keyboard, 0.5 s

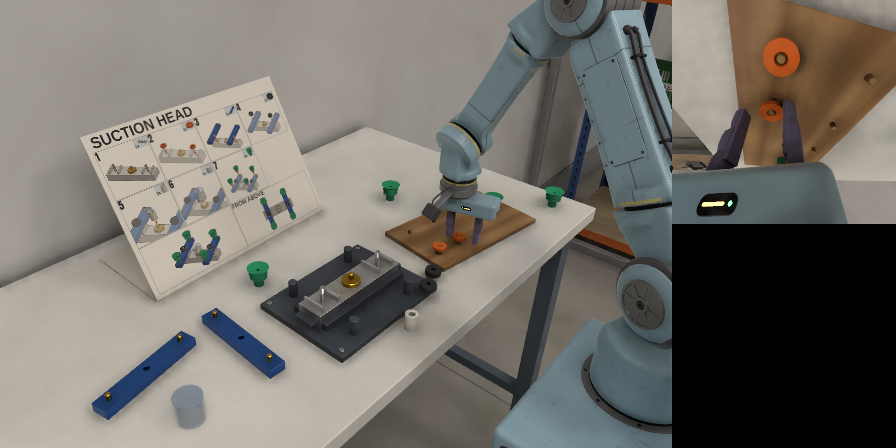R 227 642 1005, 0 100 0, -89 0 46, 40. Base. Camera 1535, 0 53 85, 100 0 0

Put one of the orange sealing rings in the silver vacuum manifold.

> d1 f1 e1 x18
